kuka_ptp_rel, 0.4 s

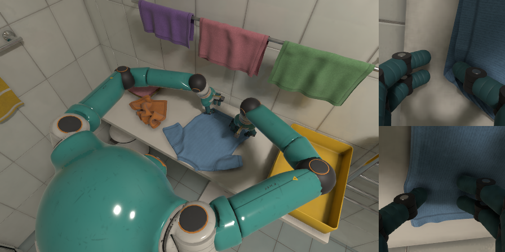R joints 101 59 -80 99 81 -69 -29, 565 -138 880, 25 10 -96, -8 99 8, 30, tips 0 -24 146, 12 23 147, -12 23 146. L joints 95 43 -69 89 -118 71 -104, 623 37 886, 44 -16 -89, -90 -15 -42, 22, tips 0 20 145, 12 -19 146, -12 -20 147. Torso joints 430. Base. Camera -22 -296 1667, 48 37 -79, 59 -81 -2

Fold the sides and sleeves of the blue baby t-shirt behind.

R: GRIP(33.1)
R: SET_thumb({thumb_x 0.0, thumb_y -0.7, thumb_z -1.2})
L: PTP_REL {A1 -0.58, A2 1.60, A3 0.20, A4 0.80, A5 0.36, A6 -0.45, A7 -0.80}
L: GRIP(24.2)
L: SET_thumb({thumb_x 0.0, thumb_y 0.3, thumb_z 1.0})
